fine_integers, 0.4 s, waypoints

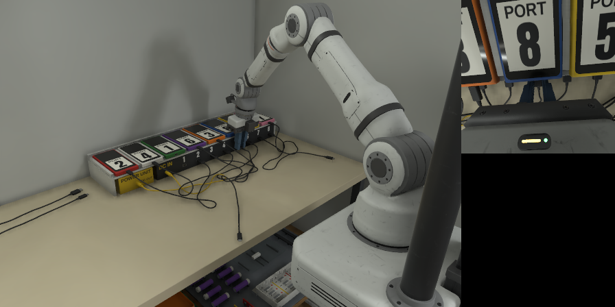R 701 -144 30, 16 0 -99, 2 -100 0, 15. Base. Camera -250 708 600, 69 -58 -43, -65 -76 0
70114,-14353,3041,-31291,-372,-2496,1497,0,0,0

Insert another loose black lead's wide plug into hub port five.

70956,-14280,3062,-31291,-367,-2698,0,4,1,0
